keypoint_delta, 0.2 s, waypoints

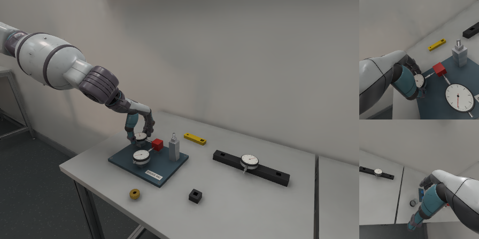R 247 142 155, 0 100 0, 81 0 59, 119, tips 21 -13 152, 30 130 154, 6 130 155. L -145 382 620, 0 100 0, -55 0 -84, 51, tips 22 -23 153, 30 -93 155, 6 -95 155. Camera 439, 0 45 89, 100 0 0

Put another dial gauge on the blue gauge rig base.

R500500500 L500498500497500496502500504t500501500i500499500m500500500
